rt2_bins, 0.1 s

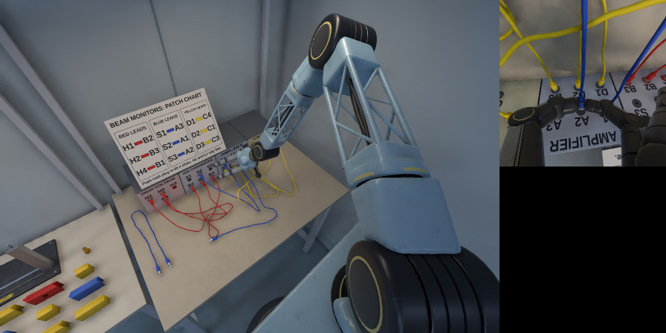R 782 -233 99, 63 8 -77, 8 98 16, 6, tips 0 -18 159, 30 125 156, 0 11 160, -30 118 163. Camera 142 217 952, 51 -42 -75, -64 -77 0

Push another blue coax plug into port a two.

0 130 129 128 128 128 128 255 128 128 128 128 128 128 128 128 128 128 128 128
